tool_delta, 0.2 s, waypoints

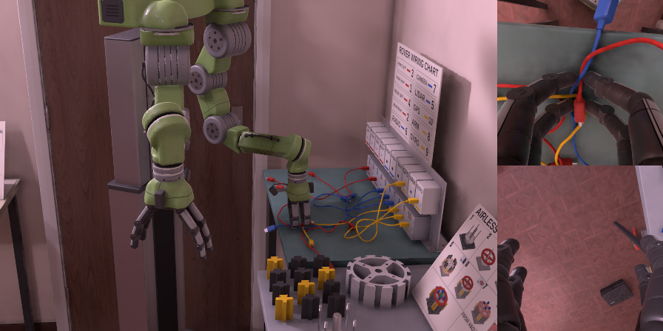R -153 622 1141, 0 100 0, 96 0 -29, 126, tips 18 -74 147, 18 74 147, -18 74 147, -18 -74 147. L 169 901 1797, 7 100 1, -13 0 99, 6, tips 19 11 146, 18 -12 147, -18 -13 147, -18 13 147. Base. Camera 918, 0 37 93, 100 -1 0

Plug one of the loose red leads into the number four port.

R500500500500500500500 L500500500500500500494t500483491i500523487m500526486r500474486
